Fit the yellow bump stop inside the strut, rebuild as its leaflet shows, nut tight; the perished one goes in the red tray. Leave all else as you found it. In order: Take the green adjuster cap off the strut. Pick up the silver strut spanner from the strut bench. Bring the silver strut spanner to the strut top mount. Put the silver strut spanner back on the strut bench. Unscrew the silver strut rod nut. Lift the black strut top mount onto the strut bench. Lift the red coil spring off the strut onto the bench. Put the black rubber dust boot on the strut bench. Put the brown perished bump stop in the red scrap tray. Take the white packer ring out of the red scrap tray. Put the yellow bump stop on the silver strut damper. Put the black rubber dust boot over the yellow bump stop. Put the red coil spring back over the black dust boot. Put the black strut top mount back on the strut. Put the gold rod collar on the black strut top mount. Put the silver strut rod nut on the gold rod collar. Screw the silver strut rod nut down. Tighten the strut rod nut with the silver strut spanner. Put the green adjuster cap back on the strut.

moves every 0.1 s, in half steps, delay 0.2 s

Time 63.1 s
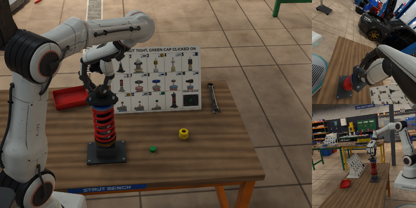C539 R448703527495600496405496532022t521545676i534587678m509588678r486557594l470556585e429618440

R530500472m500501500
R496494422t500501500
R470492420
R454492464i499495499
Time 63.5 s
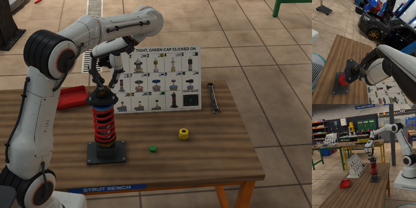C539 R455704534494600495405496532023t521545676i534591678m509588678r486557594l470556585e435622448

R470498524i500499500m500496499
R503504572
R528508573
R529508537t496505499
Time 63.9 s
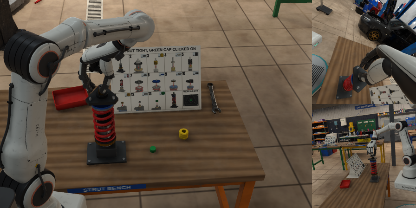C539 R447703526495600496405496532022t521545676i533588678m509589678r486557594l470556585e429618440

R520502502
hold
hold
hold
